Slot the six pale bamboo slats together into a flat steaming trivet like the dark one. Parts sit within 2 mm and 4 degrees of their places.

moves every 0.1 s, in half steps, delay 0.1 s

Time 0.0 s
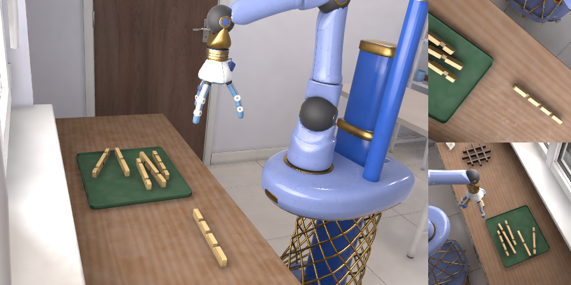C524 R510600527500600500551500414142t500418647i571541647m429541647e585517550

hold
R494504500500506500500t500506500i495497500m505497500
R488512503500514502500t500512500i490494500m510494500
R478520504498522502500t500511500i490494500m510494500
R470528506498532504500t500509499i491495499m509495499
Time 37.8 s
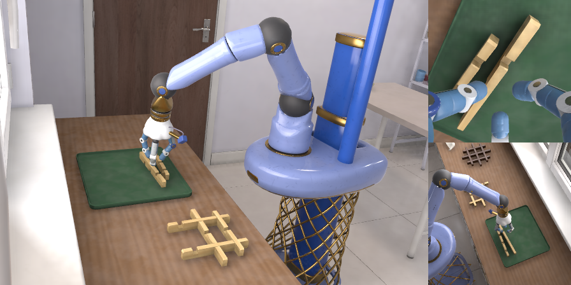C524 R470648543491598518412501453029t500477646i520511646m481512646e544545526

R502518498
hold
hold
hold
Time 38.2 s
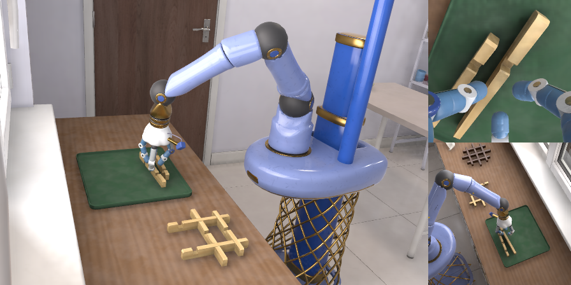C524 R469653543490598518412500453029t500477646i520511646m481512646e543547524

R500512500
R498526502t500502500i498499500m501499500
R498528502t500508500i494496500m506496500
R500522502t500501500i499499500m501499500
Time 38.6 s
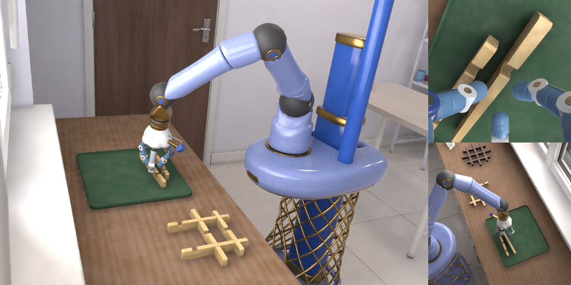C524 R469656544490598518412500453029t500478646i519511646m481512646e542548524

R502514502t500505498i493496497m507496497
Rt500503500i497499500m502499500
R502502502i497498501m502498501
R502502502t500497501i503501502m501499502
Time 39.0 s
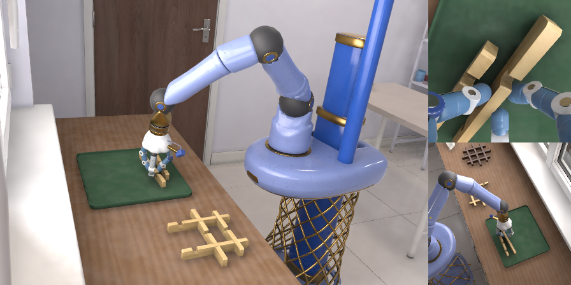C524 R469659544490598518412500453018t500483646i514508645m486509645e540550524

R502502502t500499500i501500500m499500500
R502498502t500506498i494496497m505496497
R500476500t500512495i487492493m511493493
R502454498t500515494i484490491m515491491
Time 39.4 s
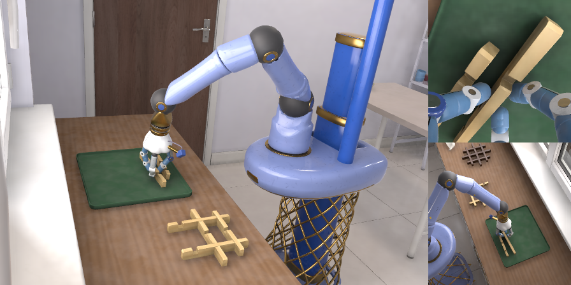C524 R470659544490598518412500453018t500482647i514509646m486508646e540549524

R509438485500504500500i489491493m512492493
R516436471500510498500t500514493i494492496m506492496
R519454464500514498500t500514493i495491496e535492485
R518478467502514500500i496491496m504491496e527502480
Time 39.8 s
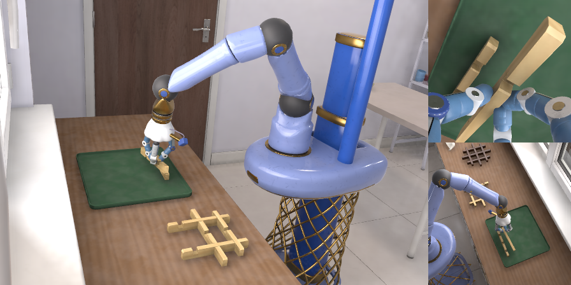C524 R471647541491598518410500456008t500484646i506507643m493507643e547544525

R510492479e513502489
R504498494e504502496
Ri496489496m503490496
hold
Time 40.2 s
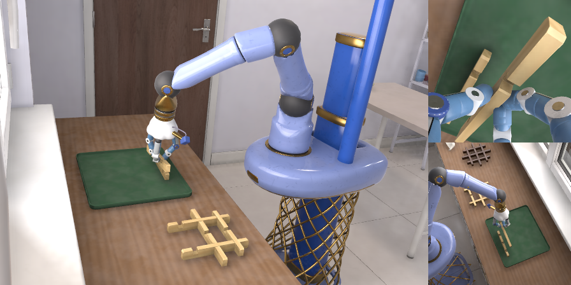C524 R474644536492598520408500462008t500484646i506507644m493507643e550544523

R502500498500502500500
R505500488500508500500i498489496m503490496
R512500475500516500500
R519500458502526500500t500515492m502490496
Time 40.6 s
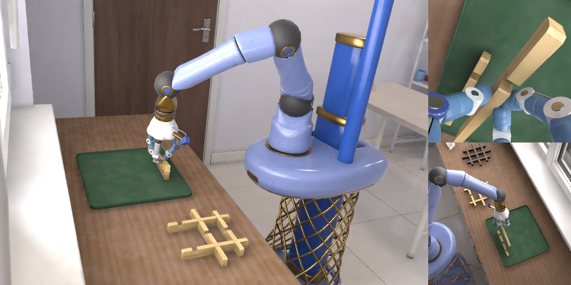C524 R475644535492598520407500464007t500484647i506507644m493507643e551545522

R524500448504532498500
R526500444504536498500
R526500444504538498500i499489497m501490497
R526498444504536498500e516532469
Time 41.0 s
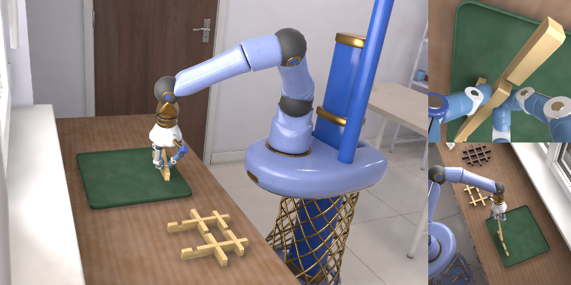C524 R480644525498597523401501487007t500484647i506506644m493506643e554549516

R526498444502536498500
R526498442502536498500i500489497m500490498
R526500442504536498500
R524500442502538498500
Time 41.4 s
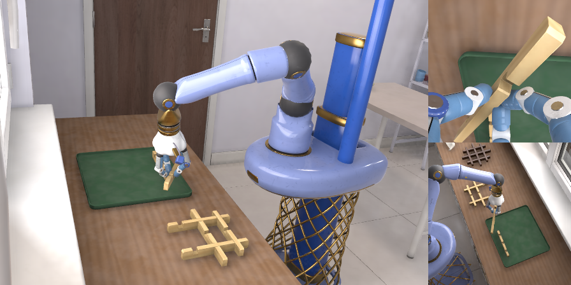C524 R486644512506597525401502515008t500483647i507506644m493506643e557556510

R524500444502538496500
R524498446502536496500
R524496444502536496500t500517491i501489497m500490497
R524496442502538496500e495526488
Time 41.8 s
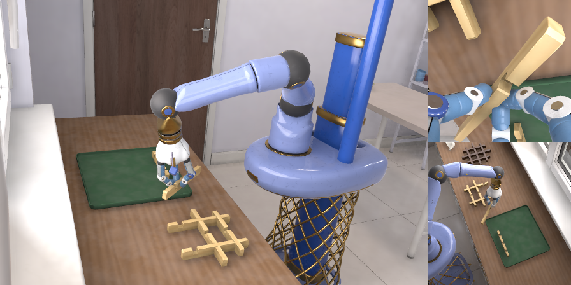C524 R491644499515596525409503542008t500483647i507506644m493506644e557561507

R524498444500538496500e495524488
R528500442500536496500e495520492
R528500442500536496500
R528500442500538496500
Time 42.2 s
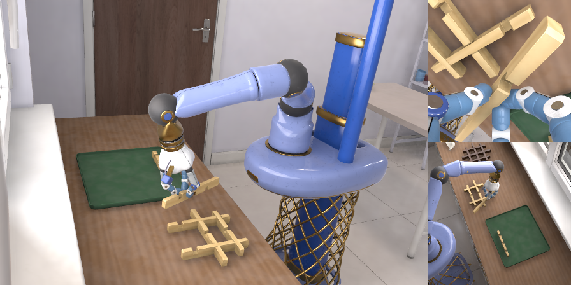C524 R497643486524595520425505566008t500483647i507506644m493506644e556566504

R526498444500538496500
R524498444500536496500
R520504446500534496500
R519520456498530496500
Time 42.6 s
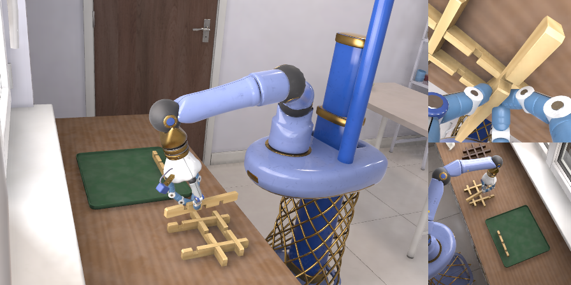C524 R503643473531594513446506584008t500483647i507506644m493506644e554570503

R516538469498522498500
R509542485t500514494i491493494m508494494
R504534496498504500500e503520492
R500520500e504514494
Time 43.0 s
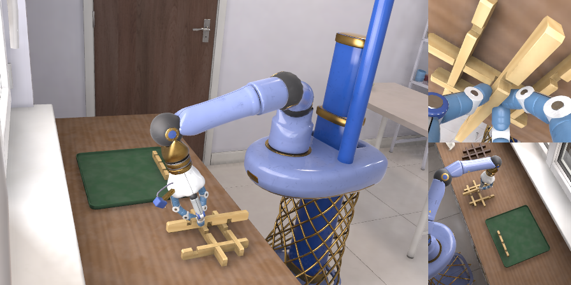C524 R507650466534594508460506592008t500483647i507506644m493506644e553574502

hold
R500498502
hold
hold
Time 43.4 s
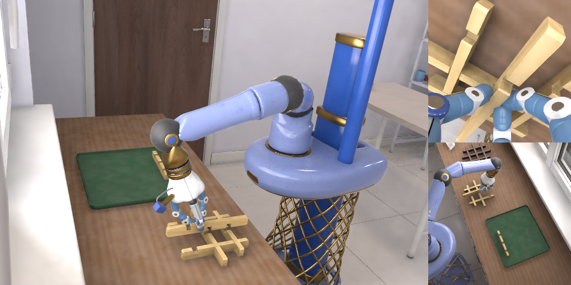C524 R507652466534594507462507592007t500484647i506507644m494507643e554575501

R500502504500500498500
R498506506500500496500
R498510506500500496500
R498514506
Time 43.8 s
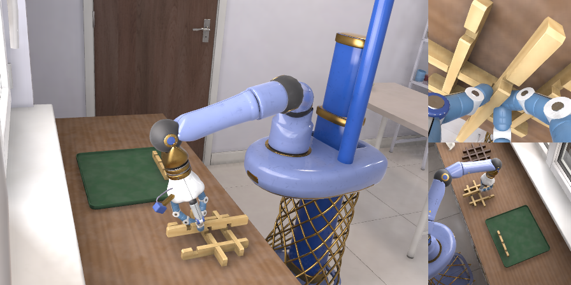C524 R507653467535593507462508592007t500484647i506507644m494507643e553576501

R500516504
R500518502
R500522500
R500520500
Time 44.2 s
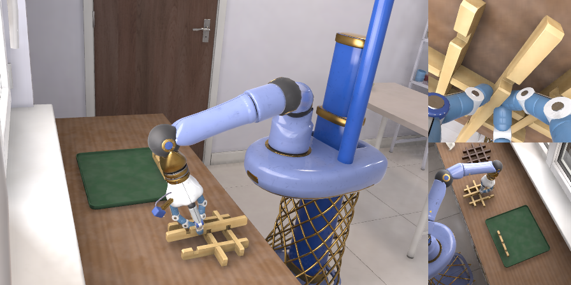C524 R507657467536593507462508592007t500484647i506507644m494507643e553577501

R500512500
Rt500513493
hold
hold
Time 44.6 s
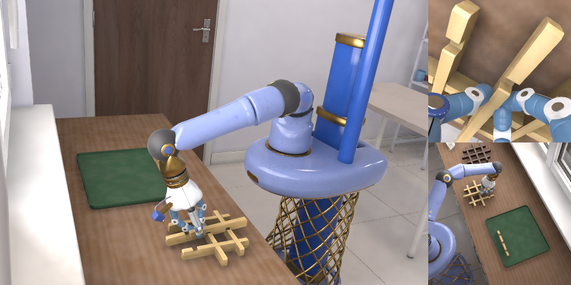C524 R506659467536593507462508592007t500484647i505507643m494507643e552578501

R500502502
R500500502498502498500
R500498502494502496500
R500498502492500497500
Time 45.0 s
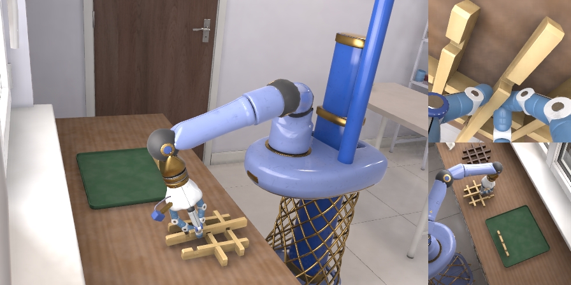C524 R506659467537593505462510592007t500484646i505507643m494507643e552578501

R500496500504502502500
R500496498517504507500
R500496498504500502500
R500494500486496495500
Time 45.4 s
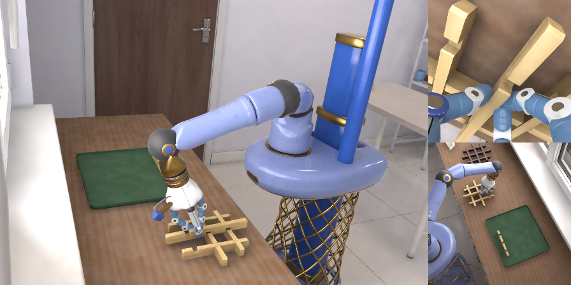C524 R506658467536593509463505593007t500484646i506507643m494507643e552578501

R500494500496496498500
R502496500512496505500
R500496500504498502500
R500496500488502495500
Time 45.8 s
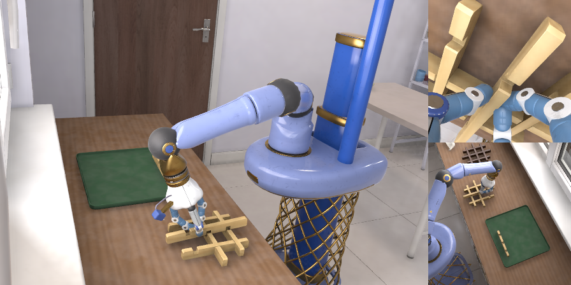C524 R507657467535593509461506592007t500484646i506507643m494507643e552578501

R498496500498506498500
R500496498514506505500
R500496498508500503500
R500494502494496498500
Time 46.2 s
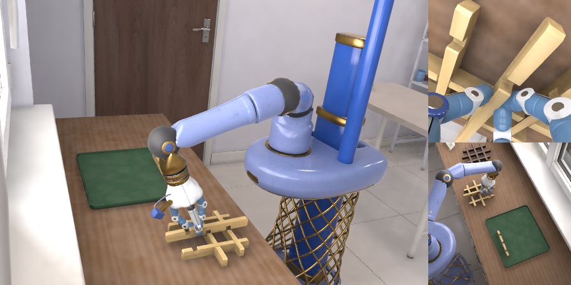C524 R506657467536593509464505593007t500484646i506507643m494507643e552577501

R500490502e502494500
R500486500
hold
hold
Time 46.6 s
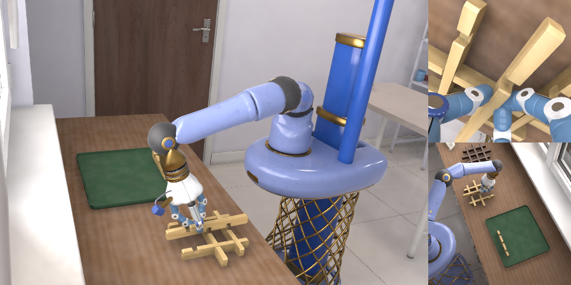C524 R506654467536593506462508592007t500484646i506507643m494507643e553576502

hold
hold
R502498500498500500500
R502498500496500502500
R502498502496500504500
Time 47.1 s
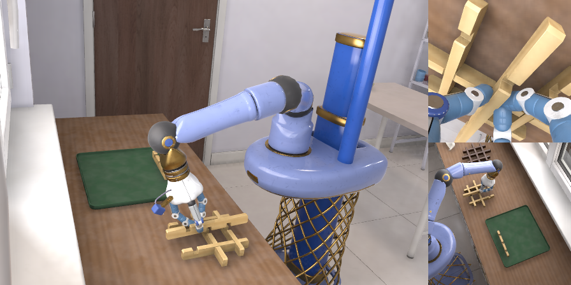C524 R507654467536593506462509592007t500484646i506507643m494507643e553576502

R502498502498500504500
R502500500498500504500
R502504500498500504500
R500510500498500502500
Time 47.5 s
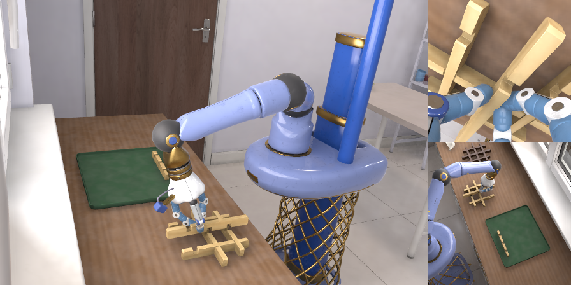C524 R507654467533594504462510592007t500484646i506507643m494507643e555574501

R498518500
R498522500
R500520502
R500510502
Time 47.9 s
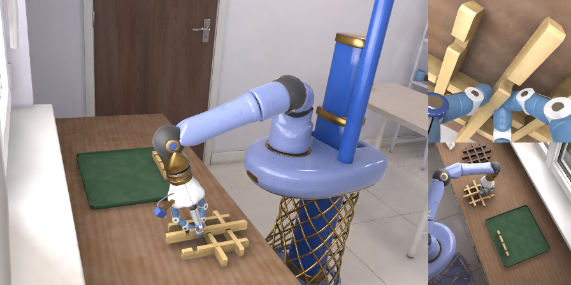C524 R507658467533594503462510592007t500484646i506507643m494507643e556575501

hold
R500500500
hold
R500498500
R500492500
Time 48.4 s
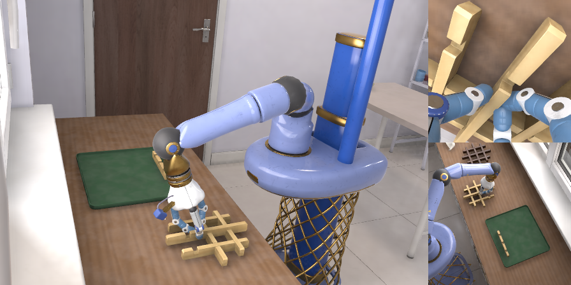C524 R507659467533595503462510592007t500484646i506507643m494507643e555576501

R500486500
R500488500
R500496502500498500500
R500502502
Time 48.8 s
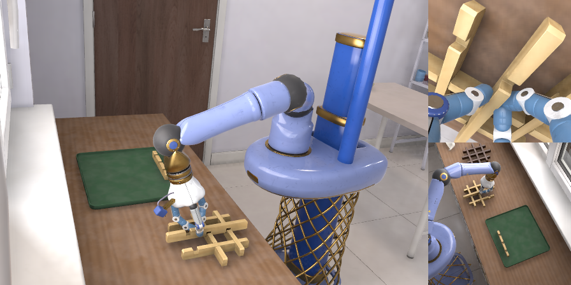C524 R507657467532595503462510592007t500484646i506507643m494507643e556574501

R500504500
R498504498
R496502498
R498500502
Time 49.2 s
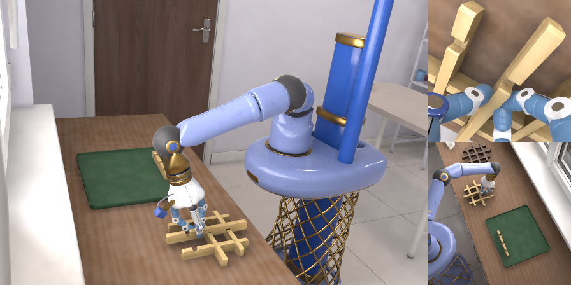C524 R506658467532595504461510592007t500484646i506507643m494507643e555575501

R502500506
R506500504
R508500499t500512494i492491493
R504502496
